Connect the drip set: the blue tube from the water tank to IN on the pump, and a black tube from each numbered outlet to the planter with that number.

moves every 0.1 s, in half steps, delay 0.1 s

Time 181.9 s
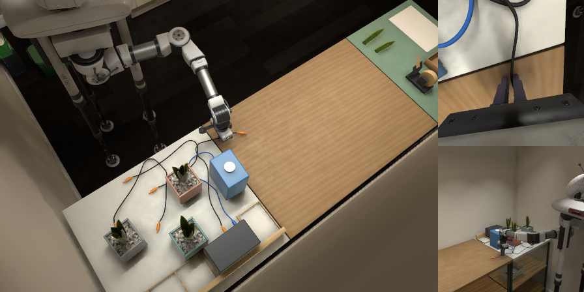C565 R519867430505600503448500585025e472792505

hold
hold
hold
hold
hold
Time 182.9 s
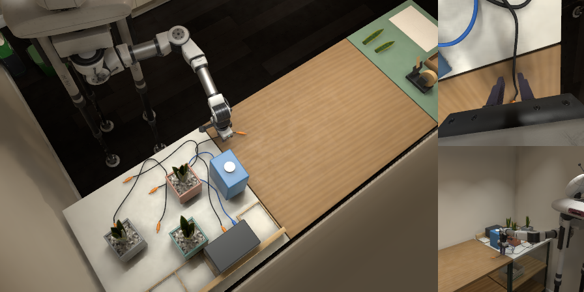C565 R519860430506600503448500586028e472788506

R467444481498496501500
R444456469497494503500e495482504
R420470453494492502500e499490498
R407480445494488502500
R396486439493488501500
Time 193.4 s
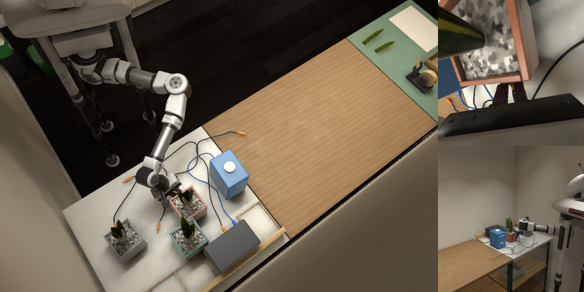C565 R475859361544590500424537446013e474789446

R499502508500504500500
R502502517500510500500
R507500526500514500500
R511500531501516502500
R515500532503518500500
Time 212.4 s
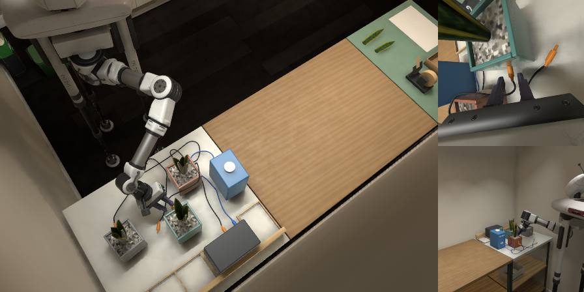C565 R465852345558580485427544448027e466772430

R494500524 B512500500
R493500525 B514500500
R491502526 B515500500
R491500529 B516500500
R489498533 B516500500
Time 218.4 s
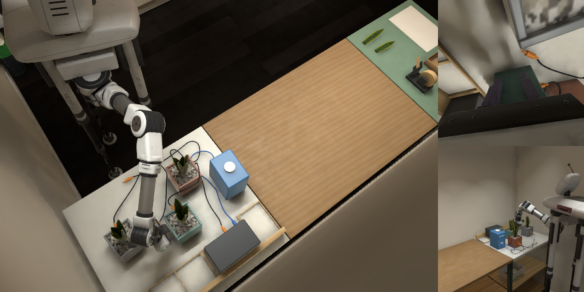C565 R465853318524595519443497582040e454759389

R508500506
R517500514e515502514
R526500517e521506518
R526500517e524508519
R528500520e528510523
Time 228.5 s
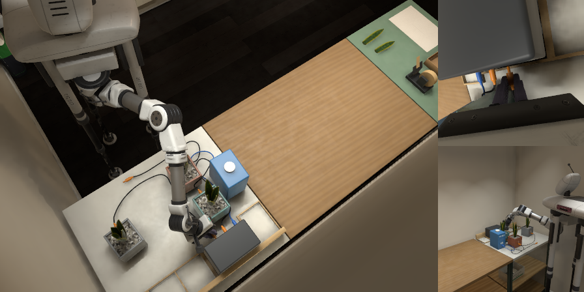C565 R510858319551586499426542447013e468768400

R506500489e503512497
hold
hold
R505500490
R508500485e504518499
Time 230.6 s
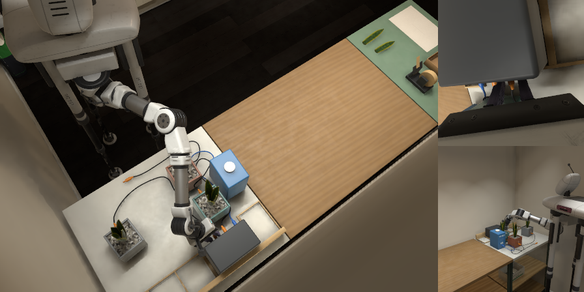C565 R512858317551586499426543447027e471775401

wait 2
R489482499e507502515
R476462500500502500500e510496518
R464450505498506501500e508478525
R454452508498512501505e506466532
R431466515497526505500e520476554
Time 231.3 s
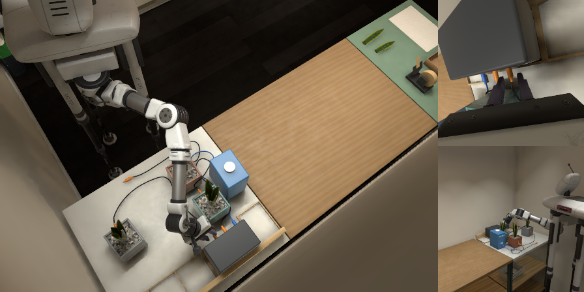C565 R505850318550586496424542450027e472771406

R410480525498542510503e530484574
R396490535496556514500e539504591
R389494541495564515500e536508596
R387498553496570517500
R386502567497572518500
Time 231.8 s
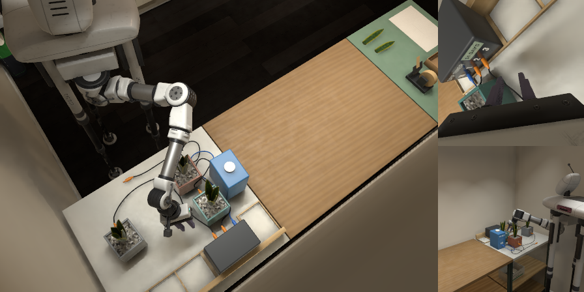C565 R480847327533590473406532490030e480770428

R390504580501572520500
R392504586503570521500
R394502592506570522500
R396502596508572522500
R397500598510572521500
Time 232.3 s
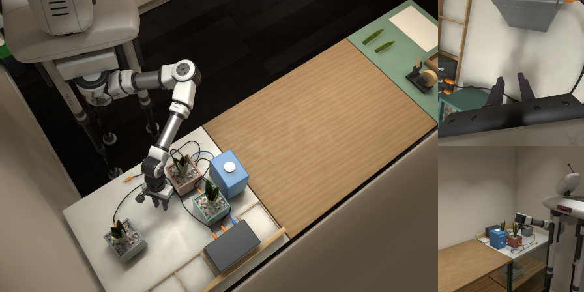C565 R453847349498594465414516548030e483773452

R400500598511572519500
R402504601513574518500
R406510603514574517500
R417520594512568514500
R428528579511556512500
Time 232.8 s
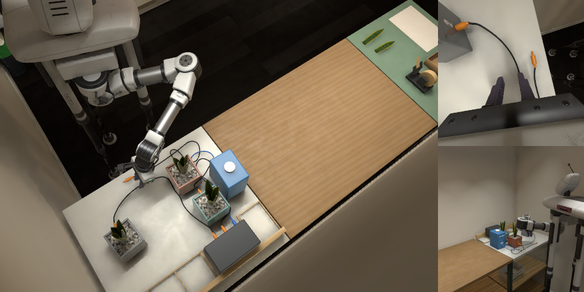C565 R430848373470594485457500590030e484781464

R444536551508538509500
R463534527507522505500
R482524510
hold
hold
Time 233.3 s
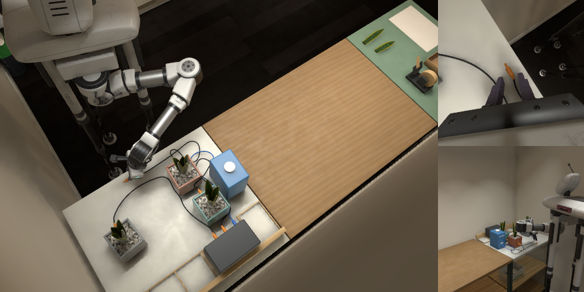C565 R422855381464593496475495597030e485786462

hold
hold
hold
R500500497
hold
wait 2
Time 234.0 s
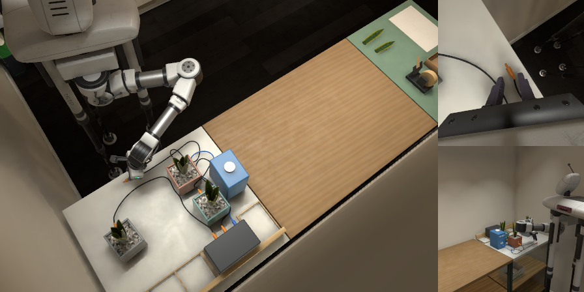C565 R422855380464593496474495597030e485786461

R497516500500496500497
R495534497500494500507
R490544495500494500500
R490544495499494498500
R490538495
R490530498500498500500
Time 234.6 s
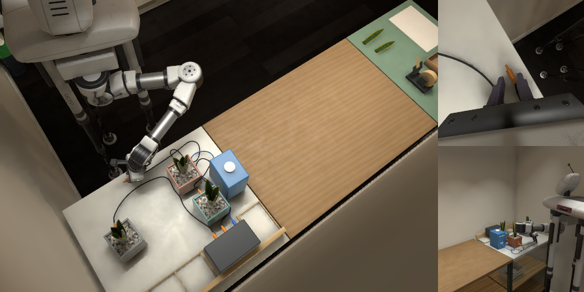C565 R419864379465593494470495595027e486790458

R495516497
R497506500
R500500500
R500500500500500500473
hold
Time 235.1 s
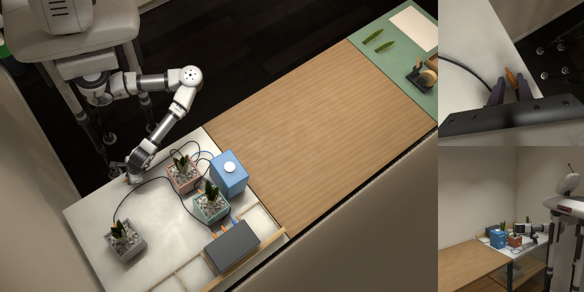C565 R419867379465593494470495595027e486791457

R500500500
hold
hold
hold
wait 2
R500480500
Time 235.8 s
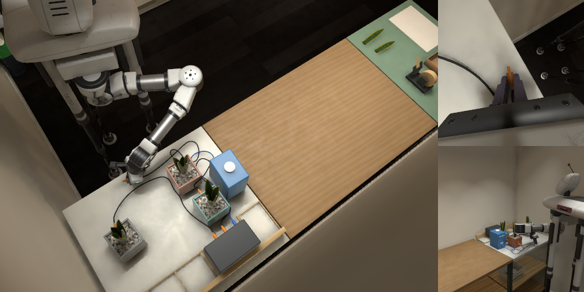C565 R419867379465593494470495595013e486791457

R502460499
R508450493498496501500
R517454486498490501500
R533462468497478500500
R551468453497468500500
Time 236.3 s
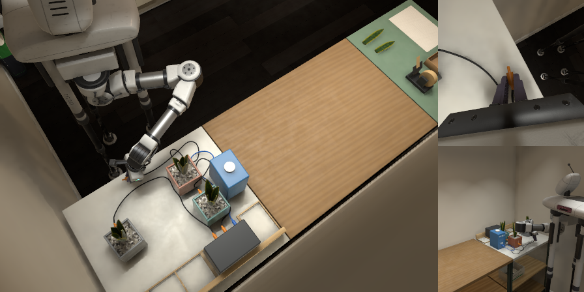C565 R422856376465593490463496593013e485786460

R564472442496462501500
R571474438494458500500
R574476433493454498500
R578480432492450497500
R580484430488446492500e498480494
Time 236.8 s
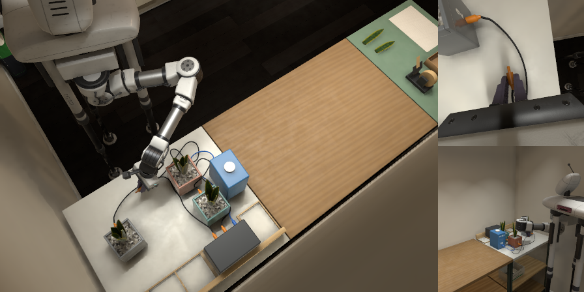C565 R440850360472592474431500573013e485782460

R583488433487442488500e495472486
R581492435488438484500e496466474
R582496436490438482500e496462461
R581500438491438481500
R582500439493438482500
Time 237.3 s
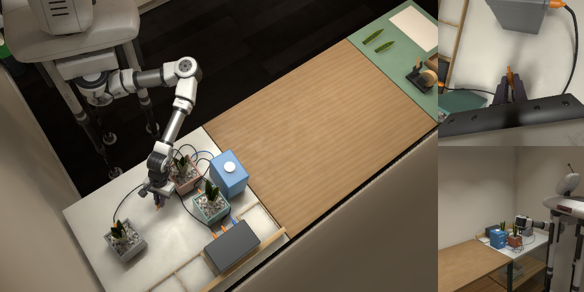C565 R460848344502591459405515528013e484774452

R582502442494436481500
R583504443497436481500
R582506442499438480500
R582506442500438482500
R578506443502442485500
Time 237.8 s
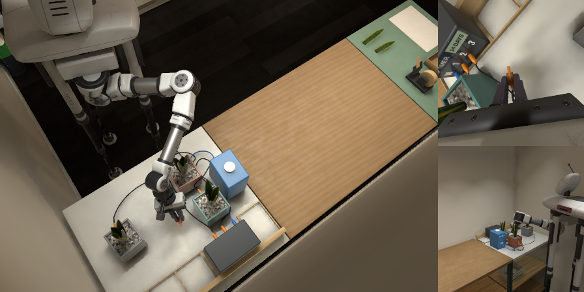C565 R481849329537587467408529475013e482772432

R573506447504446486500
R560506456504456489500
R545504469502466490500
R524502485
R509500495500494497500
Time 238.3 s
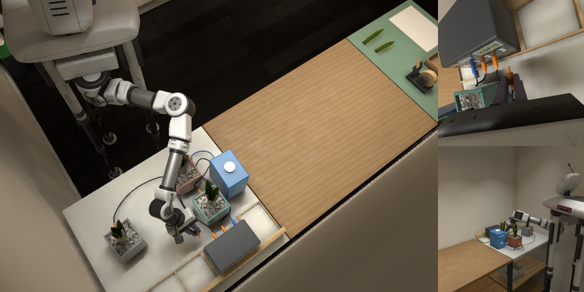C565 R495850319552584485424537446013e478775414

hold
hold
hold
Re493484495
R499502498e481458487
Re470440478
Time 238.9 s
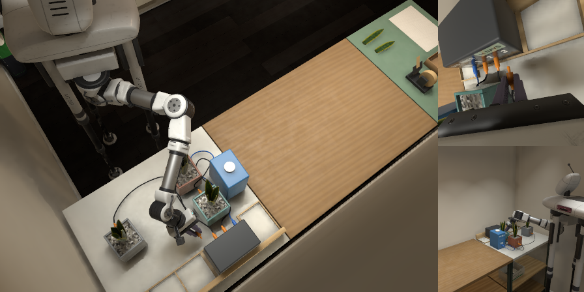C565 R495850319552584485425537446013e476772413

Re463432476
Re459434475
Re456438474
Re455446473
R500498500e461456476
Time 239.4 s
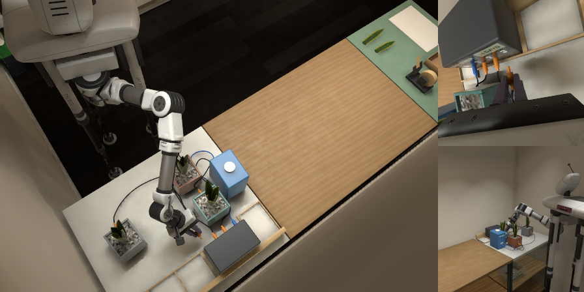C565 R495850319552584485425538446013e466756406

Re477476488
hold
hold
hold
R506514498503498503500e514522498
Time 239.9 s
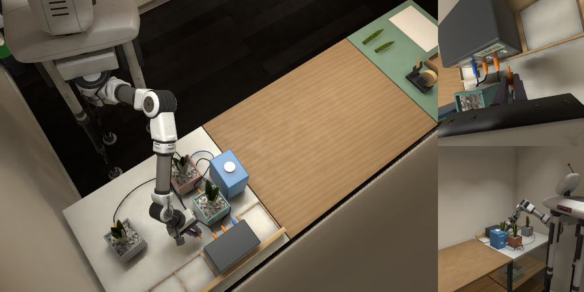C565 R495850319552584485424537446013e463753405

R512528495505496506500e527546498
R518538493507496508500e533562495
R519536489505498506500e527562495
R518526484e520552493
R515514484501500502500e512538492
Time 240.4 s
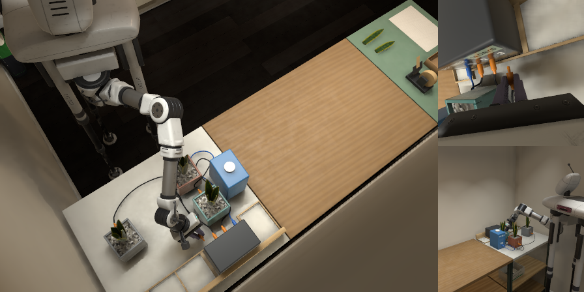C565 R498857317548587490424536446013e469766404

R514504485e509530492
R514502485e508528493
R511502485e507526496
R511500485e505524493
R511500485e503522492
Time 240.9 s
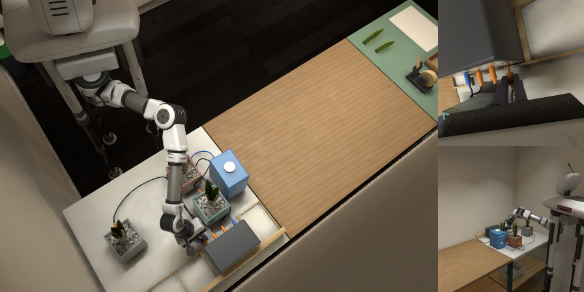C565 R501859313548587490424536446013e471773402

R511500485e503522495
R509502489
hold
hold
R508502493
R511502488
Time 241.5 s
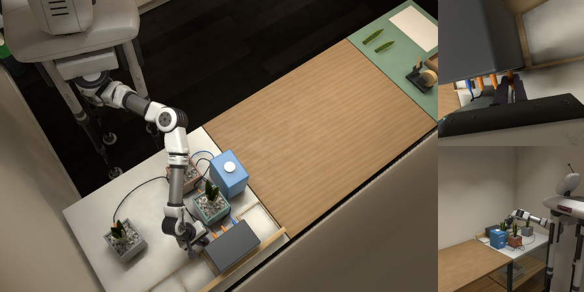C565 R503858311548587490424536446012e471776402

R514502485
R514502485
R511502488499500498500
R509502489
R506502495
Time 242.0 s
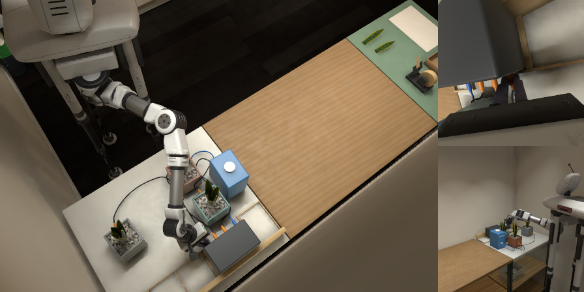C565 R503858310547588492424536446013e471777400

R503502500
R501502502
hold
hold
R503502500500500500515
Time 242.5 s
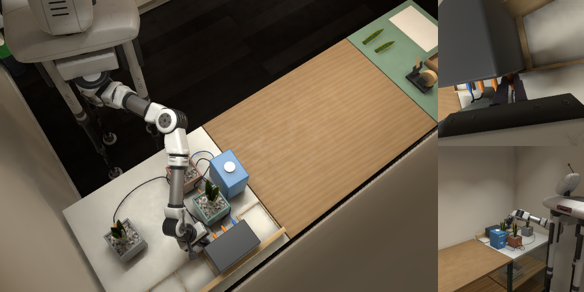C565 R503858310548587490424536446012e471776401

hold
R501502502
hold
hold
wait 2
R489480502
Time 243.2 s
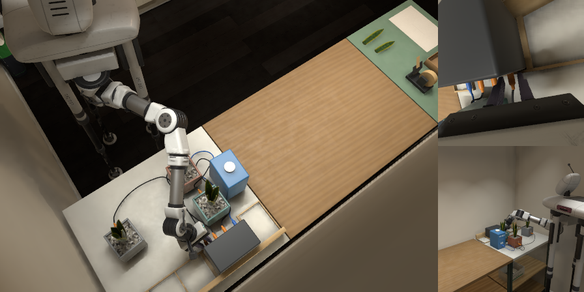C565 R504859311548587490424536446027e471776401

R477460504
R462442512498500501500e501464520
R453440519497500505505e512474535
R441446538494500508500e522474558
R430456553491500514519e532486576
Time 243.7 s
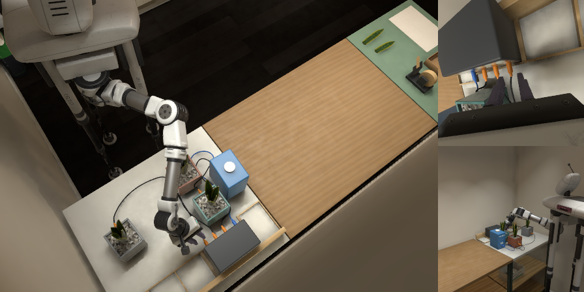C565 R494846315546588488423532445027e473769408

R419458565488500516500e537498588
R414454569486500520515e536508593
R412450569484500522500e525496592
R410448568484500522500e521500588
R415448564487500519500e520518575
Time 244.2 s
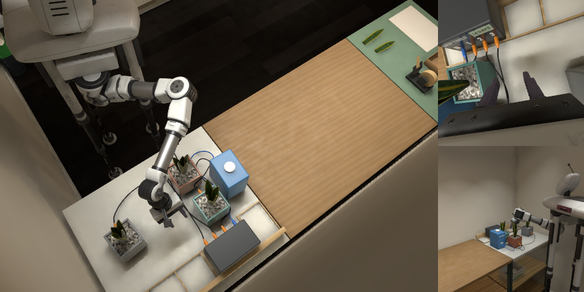C565 R472834331532592476419513443050e480768431

R424454559489500518500e515516566
R443466544491498514500
R459476533494498511500
R478488517
hold
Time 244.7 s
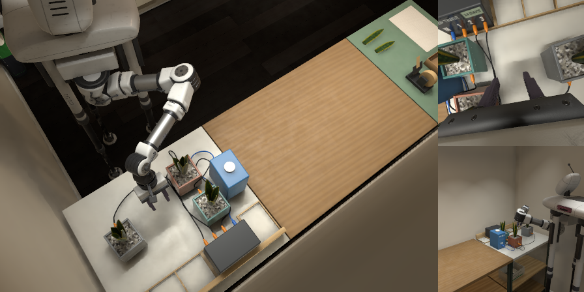C565 R459826342522593469419500442050e482769443

hold
R500500500
hold
hold
hold
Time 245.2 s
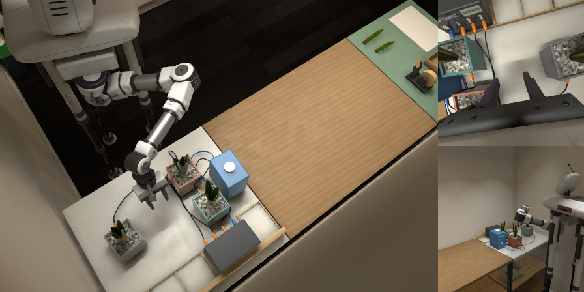C565 R459826342522593470419500442050e482769443

hold
hold
hold
hold
hold
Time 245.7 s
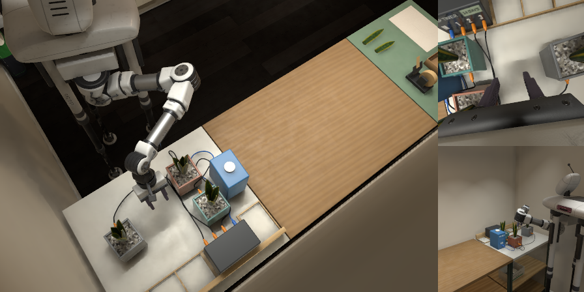C565 R459826342522593470419500442050e482769443

done
